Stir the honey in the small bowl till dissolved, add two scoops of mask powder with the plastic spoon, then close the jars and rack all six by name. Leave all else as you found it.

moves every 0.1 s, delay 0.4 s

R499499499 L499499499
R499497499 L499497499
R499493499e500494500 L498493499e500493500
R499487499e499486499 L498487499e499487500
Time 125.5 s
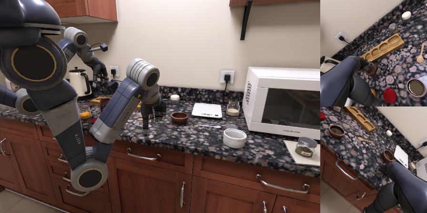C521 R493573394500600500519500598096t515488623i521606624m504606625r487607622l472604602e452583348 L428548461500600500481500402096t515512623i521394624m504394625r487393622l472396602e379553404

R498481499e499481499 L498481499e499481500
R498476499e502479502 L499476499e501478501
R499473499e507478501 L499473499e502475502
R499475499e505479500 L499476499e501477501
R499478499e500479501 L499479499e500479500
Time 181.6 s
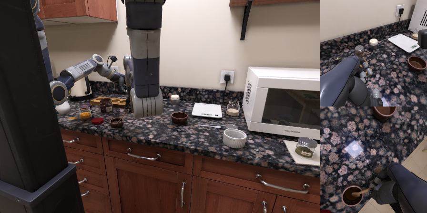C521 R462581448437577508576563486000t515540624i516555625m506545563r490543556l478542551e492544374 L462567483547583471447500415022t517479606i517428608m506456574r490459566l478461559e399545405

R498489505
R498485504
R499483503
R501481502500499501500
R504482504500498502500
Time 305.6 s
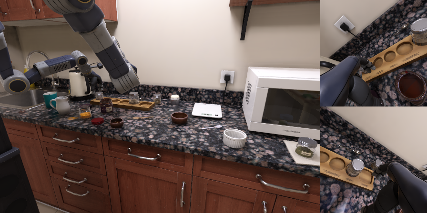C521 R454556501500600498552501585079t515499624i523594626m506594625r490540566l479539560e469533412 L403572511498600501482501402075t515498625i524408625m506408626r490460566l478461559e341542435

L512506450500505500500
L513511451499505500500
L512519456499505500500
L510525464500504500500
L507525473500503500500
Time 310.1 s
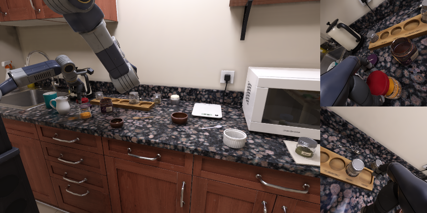C521 R454556501500600498552501585079t515499624i523594626m506594625r490540566l479539560e469533412 L391576482499600500518500402057t515490625i524418625m505419625r490458557l478459552e343545400

L501514499
L501517499
L501514499501500501500
L500508499
hold
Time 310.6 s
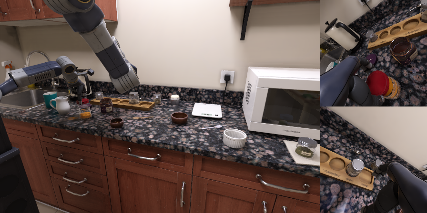C521 R454556501500600498552501585079t515499624i523594626m506594625r490540566l479539560e469533412 L391579482499600500518500402057t514490625i524418625m505419625r490458556l478458551e343544399

hold
hold
L500501497
L500502496
hold
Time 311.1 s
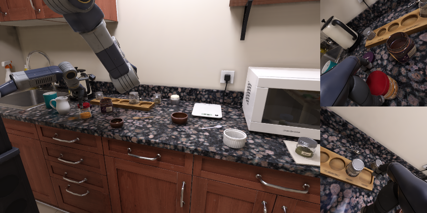C521 R454556501500600498552501585079t515499624i523594626m506594625r490540566l479539560e469533412 L392583482498600501518501402057t514490625i524418625m505419625r490458556l478458551e343544399

hold
hold
hold
L500499501
hold
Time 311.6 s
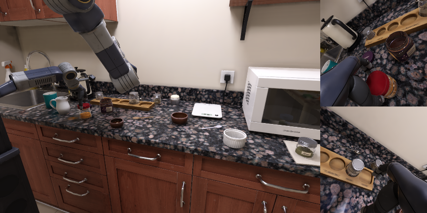C521 R454556501500600498552501585079t515499624i523594626m506594625r490540566l479539560e469533412 L392584481498600501518501402057t514490625i524418625m505419625r490458556l478458551e343544398

hold
hold
L499501499
L498502499
L498504499
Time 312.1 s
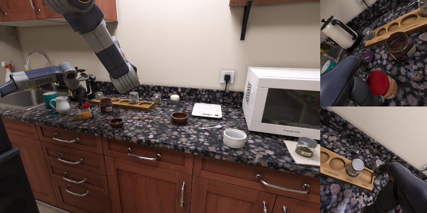C521 R454556501500600498552501585079t515499624i523594626m506594625r490540566l479539560e469533412 L392584482498600501518501402057t514490625i524418625m505419625r490458556l478458551e343544398

L499505499
L500506499
L500507499
L500506499
L500506499
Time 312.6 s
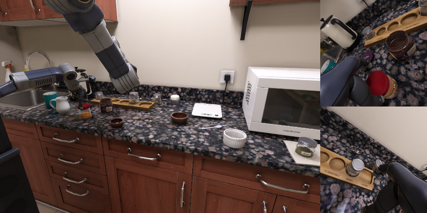C521 R454556501500600498552501585079t515499624i523594626m506594625r490540566l479539560e469533412 L391586482498600501518501402057t514490625i524418625m505419625r490458556l478458551e343544398

hold
hold
hold
hold
L500505498500509500500
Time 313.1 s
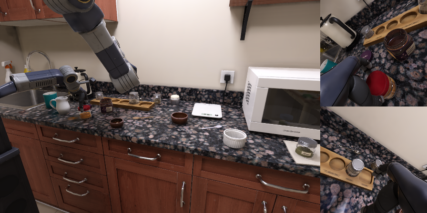C521 R454556501501600498552501585079t515499624i523594626m506594625r490540566l479539560e469533412 L392587482499600501518502402057t514491625i524418625m505419625r490458556l478458551e343544398

L500505498499519500500
L500505498499529500500
L500506498500536500500
L500506498500539500500t504462492m501517496
L500506498499540500500
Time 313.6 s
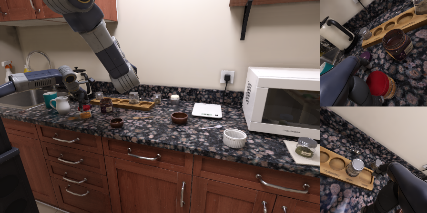C521 R454556501500600498552501585079t515499624i523594626m506594625r490540566l479539560e469533412 L392588482499600501505501400057t514491625i524418625m505419625r490458556l478458551e343543394

L500506499499542500500
L500506499500544500500
L500506499500545500500
L500506499500546500500
L500505499499547500500
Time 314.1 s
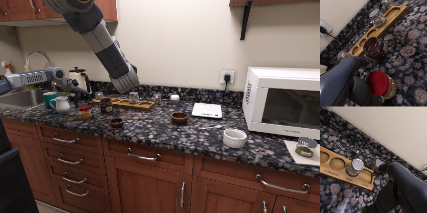C521 R454556501500600498552501585079t515499624i523594626m506594625r490540566l479539560e469533412 L392588482499600501439500421057t514491625i524418625m506419625r490458556l478458551e343543393

L500505499499547500500
L500505499499547500500
L500506499499547500500
L500506498500545500500
L499506498500541500500
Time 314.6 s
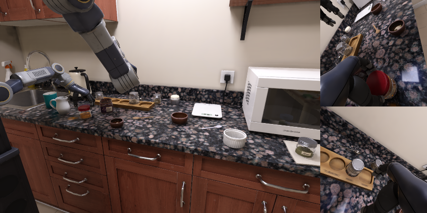C521 R454556501501600498552501585079t515499624i523594626m506594625r490540566l479539560e469533412 L393588483500600502400501494057t515491625i524418625m506419625r490458556l478458551e344546412

L500506499499534500500
L500505499499527501500
L499505498500518500500
L499505499500508500500
hold
